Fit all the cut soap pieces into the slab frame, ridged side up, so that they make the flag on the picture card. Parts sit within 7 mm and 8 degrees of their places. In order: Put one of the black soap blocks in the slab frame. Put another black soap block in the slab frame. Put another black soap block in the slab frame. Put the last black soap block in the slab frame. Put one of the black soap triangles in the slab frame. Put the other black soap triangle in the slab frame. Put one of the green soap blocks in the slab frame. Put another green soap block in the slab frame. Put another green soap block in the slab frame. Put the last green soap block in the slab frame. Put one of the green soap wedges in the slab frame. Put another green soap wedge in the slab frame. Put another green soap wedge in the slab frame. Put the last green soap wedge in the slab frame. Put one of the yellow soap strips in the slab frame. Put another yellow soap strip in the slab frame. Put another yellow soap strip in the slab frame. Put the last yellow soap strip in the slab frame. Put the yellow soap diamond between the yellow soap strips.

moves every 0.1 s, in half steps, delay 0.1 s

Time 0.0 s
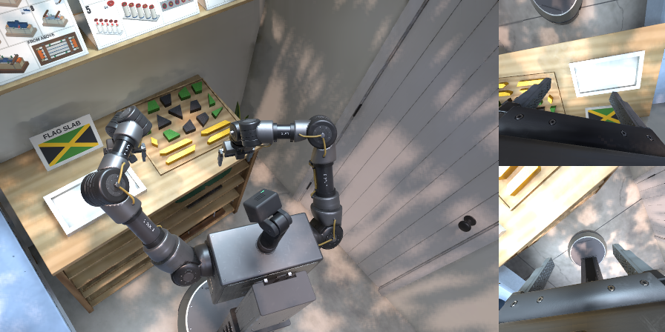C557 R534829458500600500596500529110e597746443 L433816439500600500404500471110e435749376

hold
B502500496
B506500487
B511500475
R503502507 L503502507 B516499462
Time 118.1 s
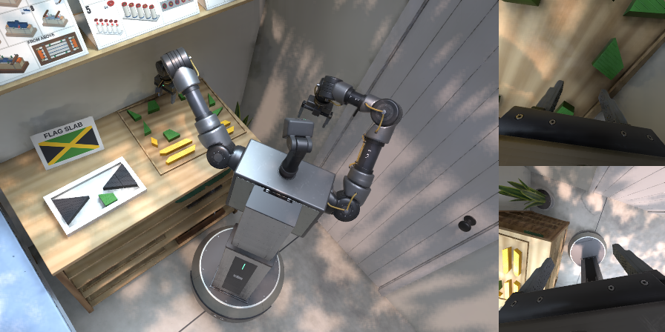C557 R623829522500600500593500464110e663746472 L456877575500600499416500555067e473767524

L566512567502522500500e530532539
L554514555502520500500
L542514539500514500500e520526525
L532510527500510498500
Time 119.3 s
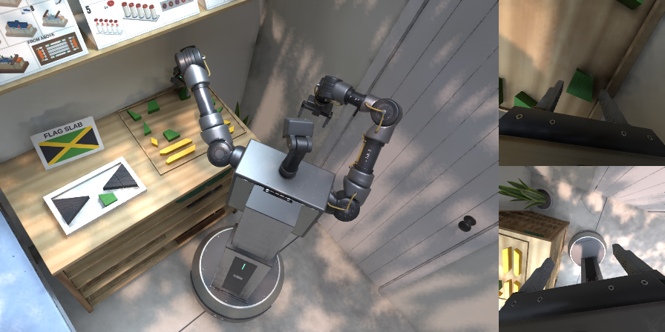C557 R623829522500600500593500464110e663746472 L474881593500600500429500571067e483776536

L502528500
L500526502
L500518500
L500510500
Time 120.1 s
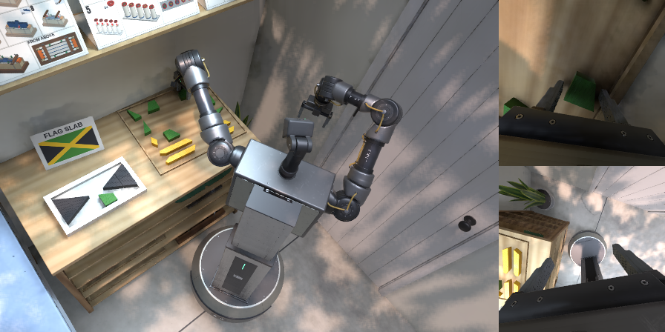C557 R623829522500600500593500464110e663746472 L474888593500600500429500571067e483780538

hold
L500500500500500500496
hold
L500500498500500500496
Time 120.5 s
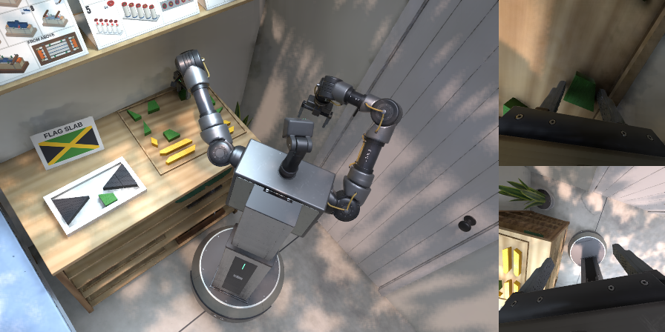C557 R623829522500600500593500464110e663746472 L474888593500600500429500571059e483780538

hold
L500500500500500502496
hold
L500498500500500500496
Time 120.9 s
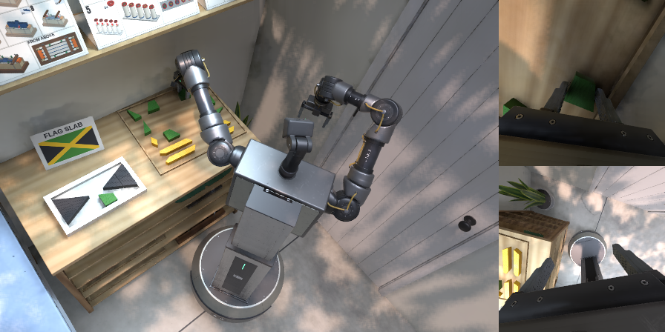C557 R623829522500600500593500464110e663746472 L474888593500600500429500571052e483780538

hold
hold
L500500500500500500506
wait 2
L502486498
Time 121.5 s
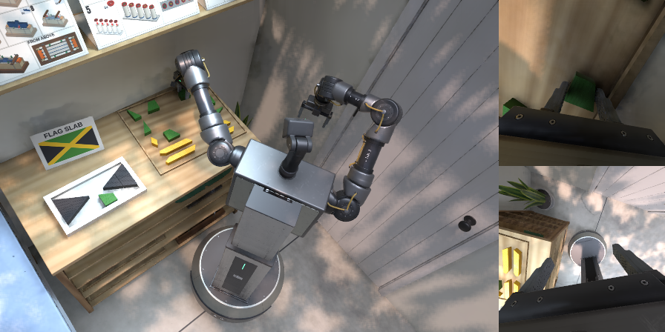C557 R623829522500600500593500464110e663746472 L474888593500600500429500571051e483781538

L500474498
L500456498
L500446498
L491444491e488466476
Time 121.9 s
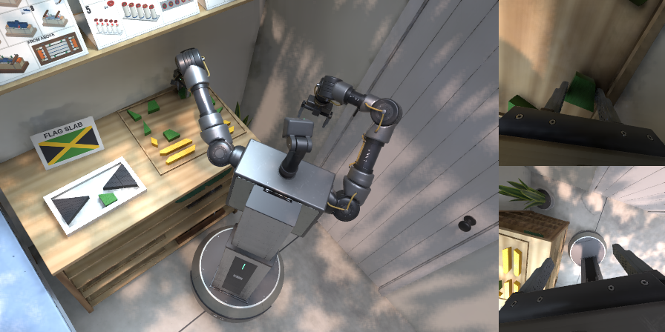C557 R622829522500600500593500464110e663746472 L474884593500600500429500571051e483777536

L479452478
L463472464
L453488452500498500500
L441498436
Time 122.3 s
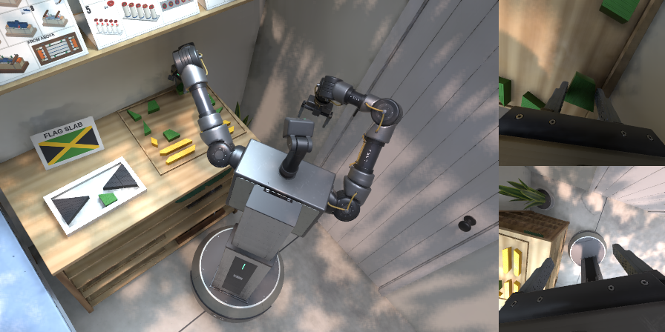C557 R623829522500600500593500464110e663746472 L469874588500600500429500571051e477770529

L433498425500498500500
L428498416
L433498412500498500500
L436498409498496502500e455480436
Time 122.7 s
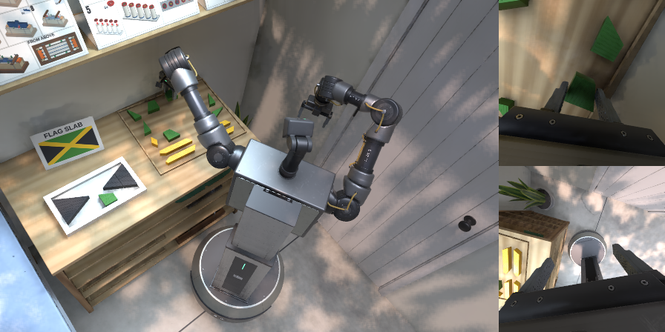C557 R623829522500600500593500464110e663746472 L455874572500600500428500570051e464766516

L439498409
L444498408500498500500
L446500406500498500500e464480434
L446500404500496500500
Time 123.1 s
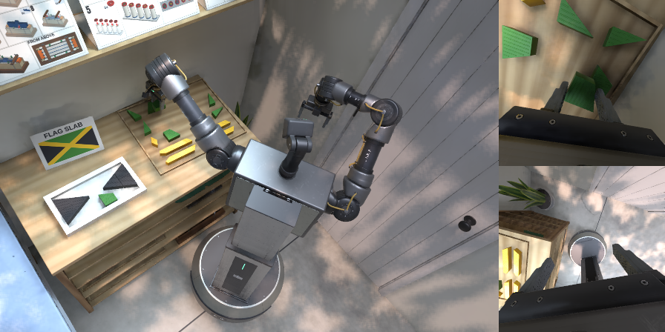C557 R623829522500600500593500464110e663746472 L444874556500600500427500569051e458764506

L446498404
L451498401498498500500
L455496402498498502500e491480440
L455496400
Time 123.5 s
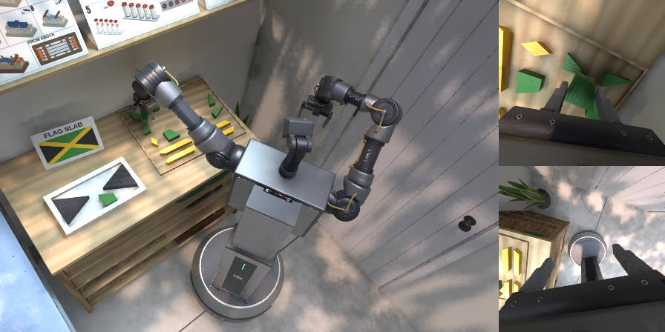C557 R622829522500600500593500464110e663746472 L433874537500600500426500567051e452760492

L455498400500496500500
L457500398e491484444
L457500398
L459500398500498500500
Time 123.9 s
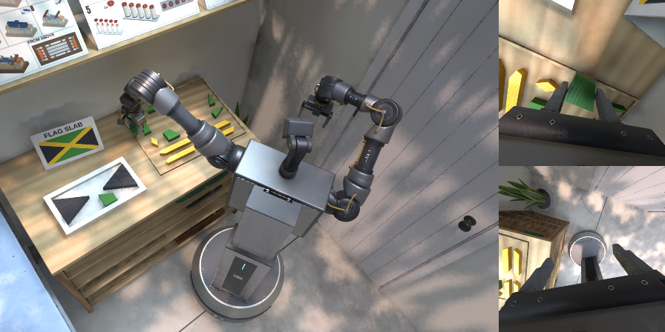C557 R623829522500600500593500464110e663746472 L424874516500600500425500566051e450757480

L461500401
L461498399498496502500e499492455
L463498399e503492466
L463498399
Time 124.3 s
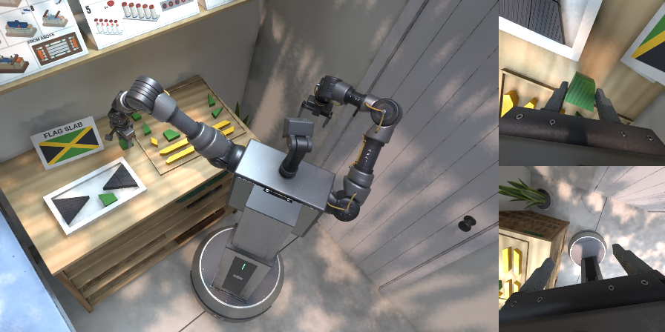C557 R623829522500600500593500464110e663746472 L414874493500600500423500564051e449754467

L463498401500498500500
L463498399
L464498397500496500500
L466498395
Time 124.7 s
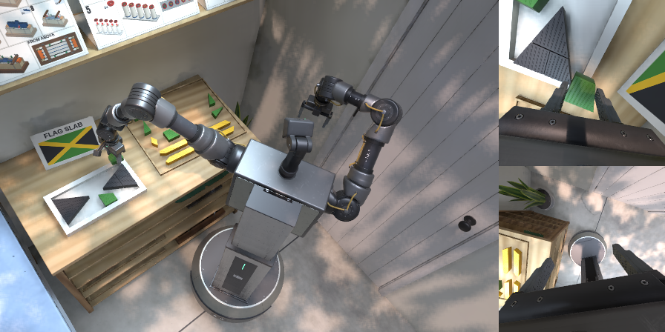C557 R622829522500600500593500464110e663746472 L407874473500600500423500563051e448755457

L468496396
L474496397500498500500e499508457
L479500391
L483506392500496500500
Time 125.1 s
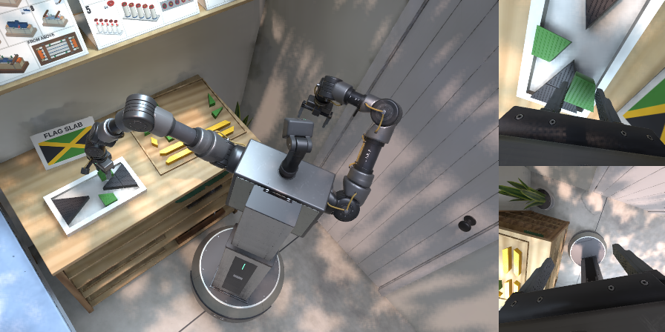C557 R623829522500600500593500464110e663746472 L401874454500600500421500562051e447756449

L484510394
L489514405
L494514424498498502500
L497514443
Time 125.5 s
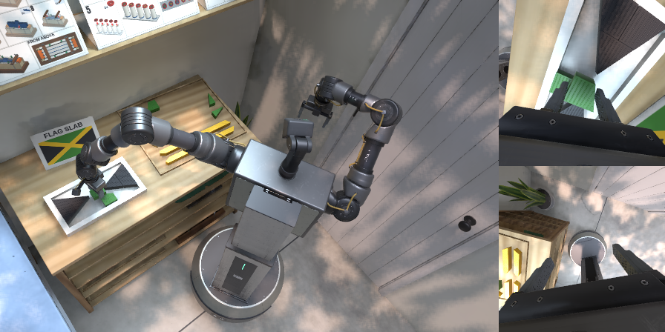C557 R622829522500600500593500464110e663746472 L397876433500600501420500561051e446760439

L498510459
L499506478
hold
hold
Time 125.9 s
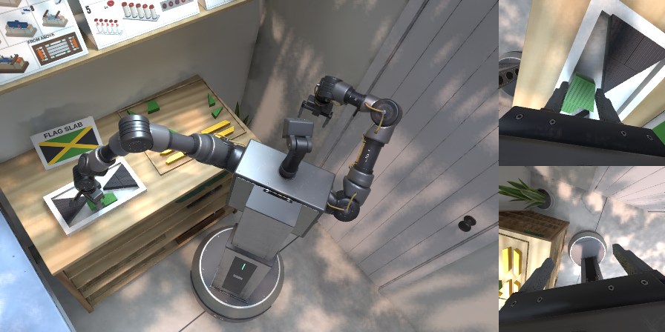C557 R623829522500600500593500464110e663746472 L397878424500600500420500560051e446763434

hold
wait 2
L500502502
L502506502500498500500
L502514502
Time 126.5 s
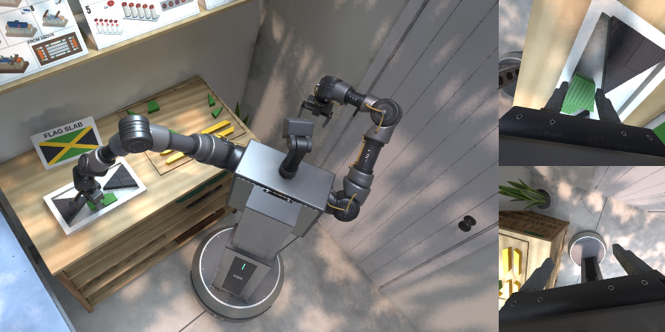C557 R623829522500600500593500464110e663746472 L397878424500600500420500560051e445763434

L502522500
L500526500
L500524500
L502520498
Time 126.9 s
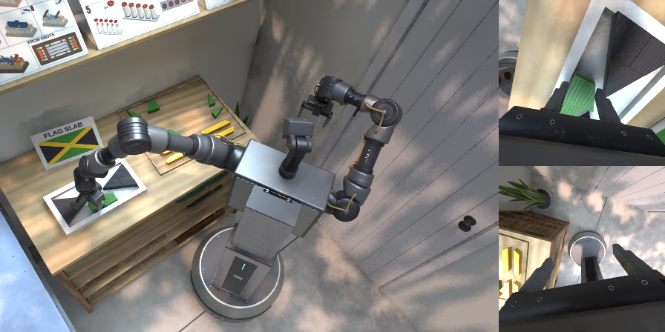C557 R622829522500600500593500464110e663746472 L397883424500600500419500559051e443767433

L504516499
L504508499
L504502499
L504500499
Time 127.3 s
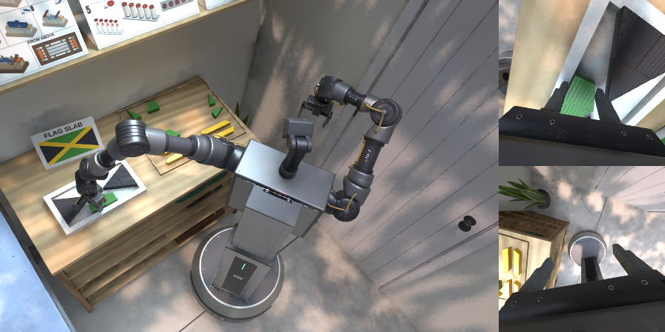C557 R623829522500600500593500464110e663746472 L397886424500600500419500559051e443768433

L504498499
hold
hold
hold
